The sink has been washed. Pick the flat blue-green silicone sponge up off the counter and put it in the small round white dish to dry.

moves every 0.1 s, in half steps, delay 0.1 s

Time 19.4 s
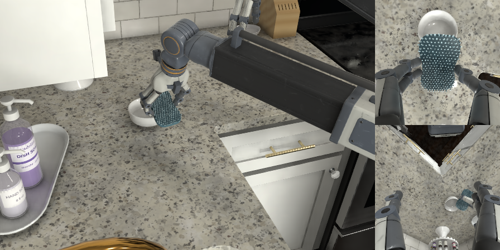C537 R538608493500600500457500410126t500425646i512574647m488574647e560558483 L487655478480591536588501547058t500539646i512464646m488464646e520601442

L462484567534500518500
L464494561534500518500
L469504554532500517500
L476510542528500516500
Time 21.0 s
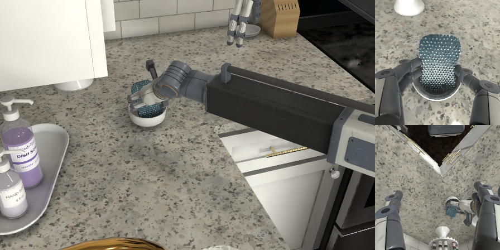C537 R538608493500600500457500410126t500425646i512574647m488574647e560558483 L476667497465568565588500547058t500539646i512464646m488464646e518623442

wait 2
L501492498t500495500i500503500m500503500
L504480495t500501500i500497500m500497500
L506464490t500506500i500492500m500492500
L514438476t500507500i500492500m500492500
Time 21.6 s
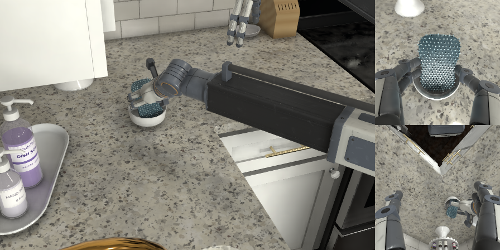C537 R538608493500600500457500410126t500425646i512574647m488574647e560558483 L476665497465568565588500547062t500541646i512461647m488461647e518622442

L522416461
L533412444t500502500i500498500
L537420435m500499500
L533440440
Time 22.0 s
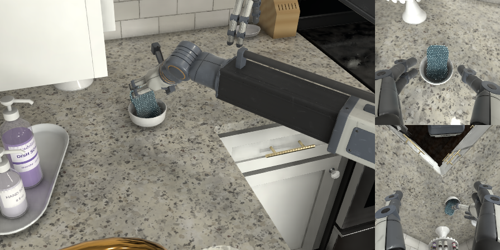C537 R538608492500600500457500410126t500425646i512574647m488574647e560558483 L481649488465567565588500548074t500546646i512455647m488455647e523610435

L526458452
L517478474
L508490490
hold
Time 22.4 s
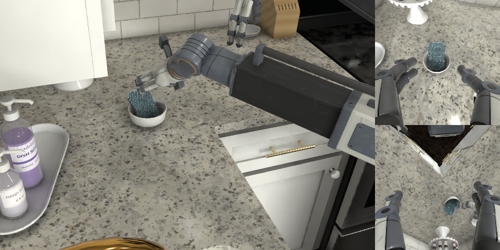C537 R538608492500600500457500410126t500425646i512574647m488574647e560558483 L486642480465567565588500548074t500546646i512455647m488455647e528602426

hold
hold
hold
hold
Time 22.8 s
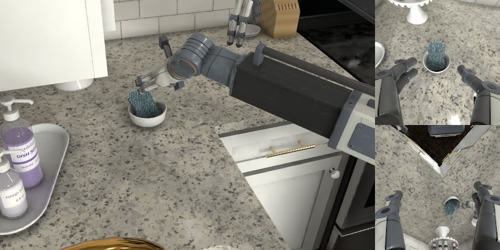C537 R538608493500600500457500410126t500425646i512574647m488574647e560558483 L486642480465568565588500547074t500546646i512455647m488455647e528602426

hold
hold
hold
hold
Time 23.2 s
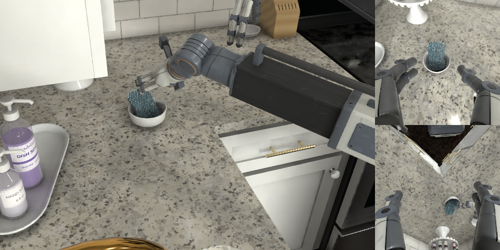C537 R538608492500600500457500410126t500425646i512574647m488574647e560558483 L486642480465568565588500547074t500546646i512455647m488455647e528602426

done
